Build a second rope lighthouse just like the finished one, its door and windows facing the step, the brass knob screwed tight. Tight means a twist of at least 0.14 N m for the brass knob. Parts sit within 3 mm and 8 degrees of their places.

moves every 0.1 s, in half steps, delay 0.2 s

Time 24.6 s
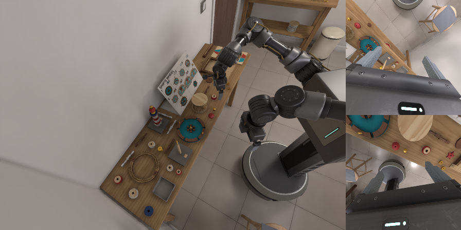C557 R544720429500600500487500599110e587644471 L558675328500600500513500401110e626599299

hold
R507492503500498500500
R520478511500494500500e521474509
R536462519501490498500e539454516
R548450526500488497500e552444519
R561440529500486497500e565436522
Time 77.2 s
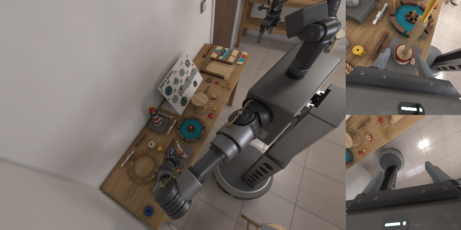C557 R616668484500600500572500569110e678593489 L475756343522569569595500470068e482654266

L433496503483506505494
L423512522479508506500
L412524539477510510500
L407532554474510510500
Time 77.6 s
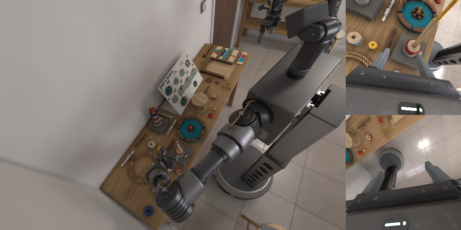C557 R616668484500600500572500569110e678593489 L466751339522573564595500468071e483652265

L408534562471512513500
L412534567470514514500e436528623
L421532572470516514500
L430526570473516514500
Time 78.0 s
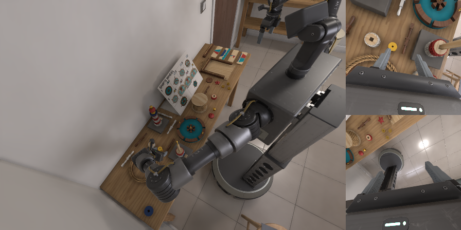C557 R616668484500600500572500569110e678593489 L445757348521586547592500460065e471660282

L444526565476514514500
L457522550481510513500
L471516536487508510500
L482508519492506506500
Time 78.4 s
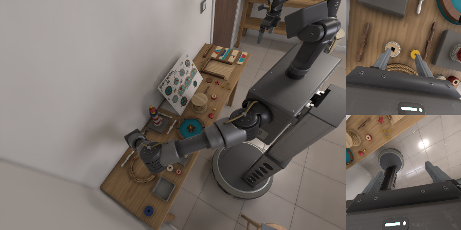C557 R616668484500600500572500569110e678594489 L431763362517594529587499451065e461664308

hold
L499502502499500502500
L500500500
hold
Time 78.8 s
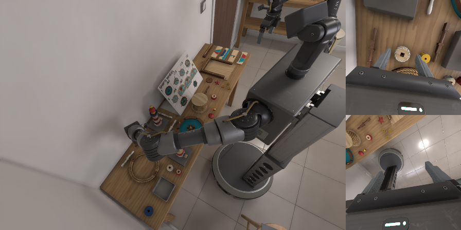C557 R616668484500600500572500569110e678594489 L426765367514597522585500447065e459665318

hold
L500504500
L498516499
L498532496
L498540496
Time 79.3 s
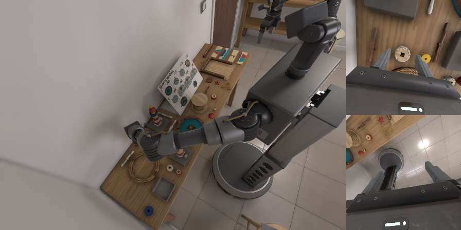C557 R616668484500600500572500569110e678594489 L426765367514597522585500447065e459665318

L497542497
L498534499
L500524497
L501512498
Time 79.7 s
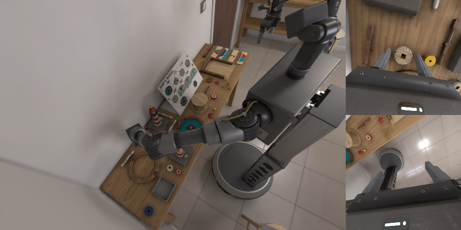C557 R616668484500600500572500569110e678594489 L426773366514597522585500447065e459670322

hold
hold
L500500500500500500473
hold
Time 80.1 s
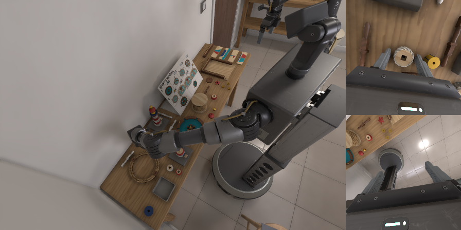C557 R616668484500600500572500569110e678594489 L426776366514597522585500447065e460672323

hold
hold
hold
hold
L500498500500498500500
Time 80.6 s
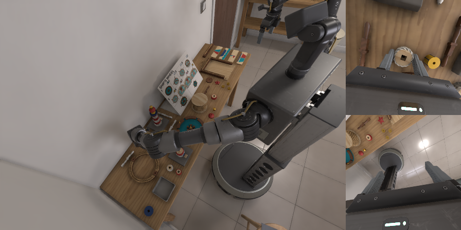C557 R616668484500600500572500569110e678594489 L426776366514597522585500447048e460672323

L500494500500486500500
L500492500500474500500
L500494500500468500500
L501498498500466500500
L501500498500464500500
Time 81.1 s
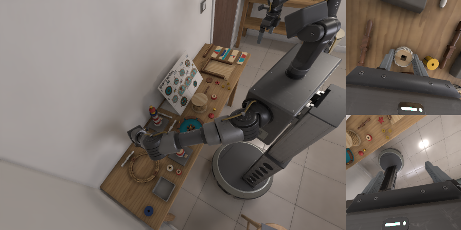C557 R616668484500600500572500569110e678594489 L426775366512597523590500455048e460671320

L500498500500462500500
L500500500500462500500
L500500500500462500500
L497500500502462501500
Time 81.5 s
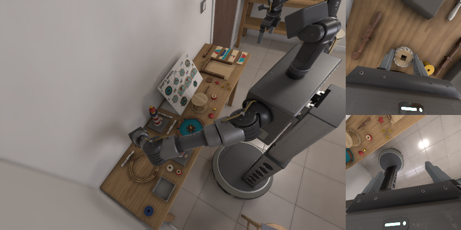C557 R616668484500600500572500569110e678594489 L426775366506597525598500480048e461672315

L499500502502462501500
L500500500500462500500
L500500500500462500500
L499500502500462500500
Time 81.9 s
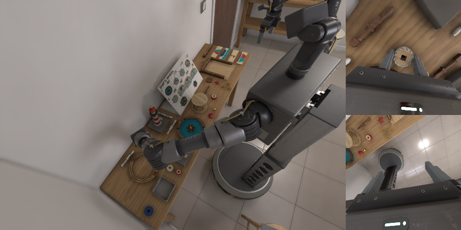C557 R616668484500600500572500569110e678594489 L426775366498597526600500507048e462673310

L498500499500462500500
L498500499500462500500
L498500499500464500500
L500498500500464500500
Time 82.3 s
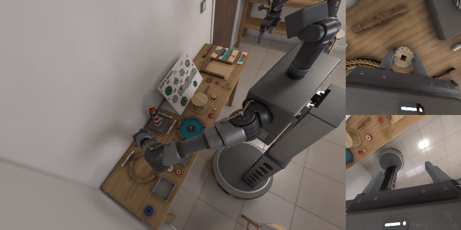C557 R616668484500600500572500569110e678594489 L425775366491597524594500534048e463674308

L501500498500462500500
L501500498500462500500
L498500499500462500500
L500500500500462500500
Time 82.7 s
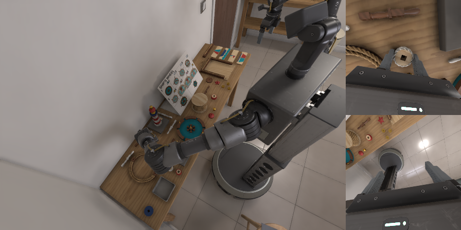C557 R616668484500600500572500569110e678594489 L425775366485597521582500558048e463674307

L500500500500462500500
L500500500499464502500
L500498500500466500500
L500502500500468500500
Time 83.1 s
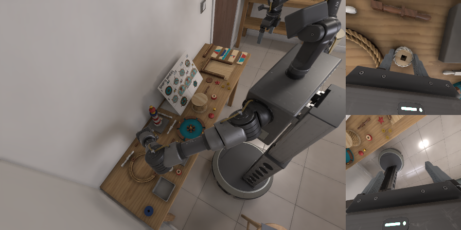C557 R616668484500600500572500569110e678594489 L425775365480597517563500578048e464676307

L500508497498470499516
L500506500500480500500
hold
hold
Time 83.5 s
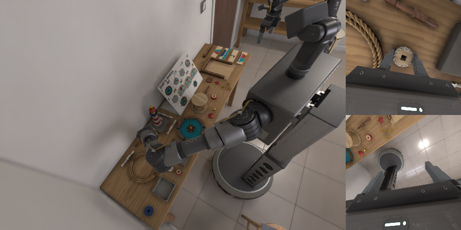C557 R616668484500600500572500569110e678594489 L425776365477597511543500590050e464677309

L501500498500502500500
L500500500502512504500
L500498500504524508500e501488480
L499496502506532512500
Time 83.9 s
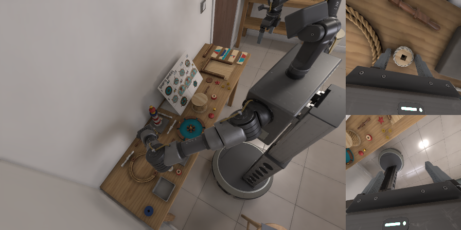C557 R616668484500600500572500569110e678594489 L425776365476596511540500591064e464678309

L500496503508536512500
L500498500508536512500
L502496501511538512500
L499496502512536510500
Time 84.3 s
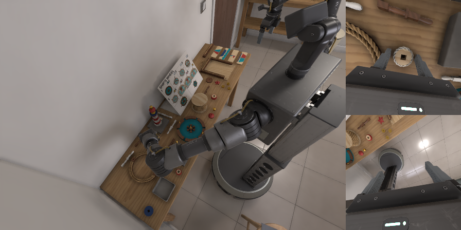C557 R616668484500600500572500569110e678594489 L425776366472594521560500580064e464676304

L502496501512536510500
L500496503512538510500
L500496503514538509500
L502498501515536507500
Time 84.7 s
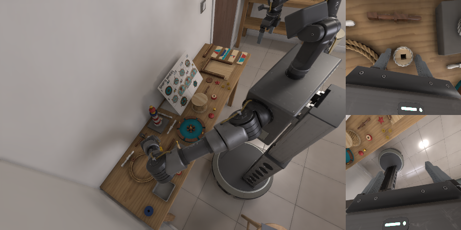C557 R616668484500600500572500569110e678594489 L425775366472589535579500561064e466675298

L502498501513536506500
L500498500513536506500
L502498501515536504500
L503498500515536504500
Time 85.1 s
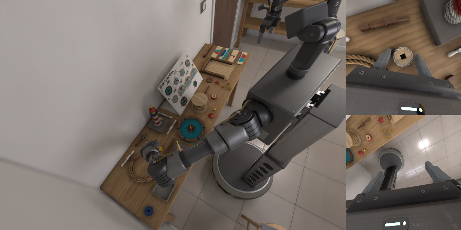C557 R616668484500600500572500569110e678594489 L425774367479584550592500538064e468674294

L502498501515538504500
L502500501516538503500
L502500501517536501500
L504500501516536500500
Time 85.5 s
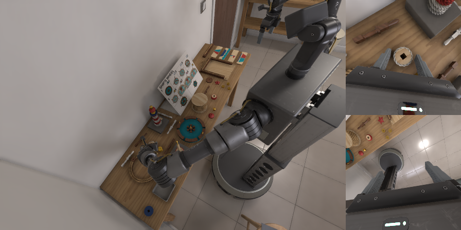C557 R616668484500600500572500569110e678594489 L425774367490579561599500516064e468675294

L503500503514536499500
L502498501511530499500
L502498501508522499500
L502498501506512499500
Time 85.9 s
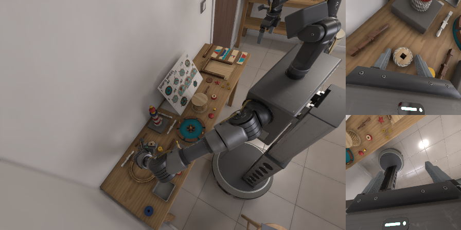C557 R616668484500600500572500569110e678594489 L426774367507571570599500490064e467679299

hold
hold
hold
hold
L499504502
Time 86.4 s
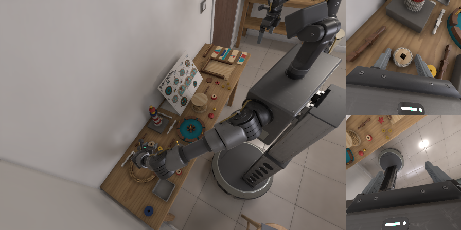C557 R616668484500600500572500569110e678594489 L426774367515568572598500480064e466681303

L500506500500500500474
L500506500
L500502500
hold
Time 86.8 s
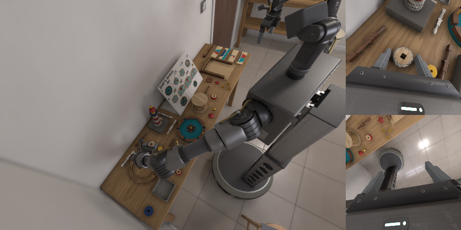C557 R616668484500600500572500569110e678594489 L426775367515568572598500480060e467682303

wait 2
L500498500
L501486498
L507472495
L516456487
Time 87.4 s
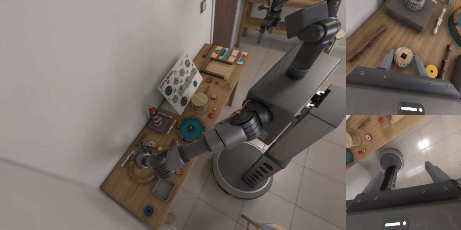C557 R616668484500600500572500569110e678594489 L426775367515568572598500480048e467682304

L530444478
L542432470
L552424462501500498500
L557422459
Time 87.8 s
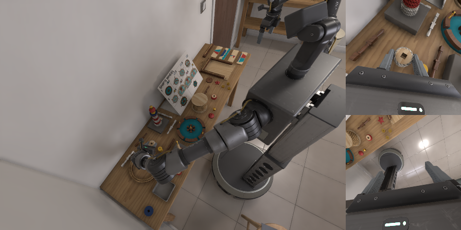C557 R616668484500600500572500569110e678594489 L428768365514568571598500480048e467674295

L561426457500498497500
L564428456
L565428455
L565428455
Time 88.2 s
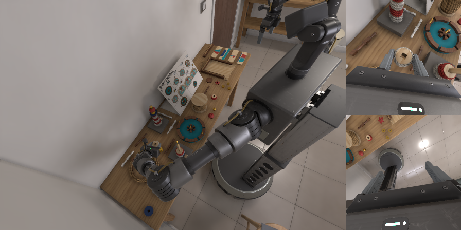C557 R616668484500600500572500569110e678594489 L439753358514568572598500481048e473661278

L563428454
L565428455501500498500
L566428461e566454441
L566428463500498500500e574456441
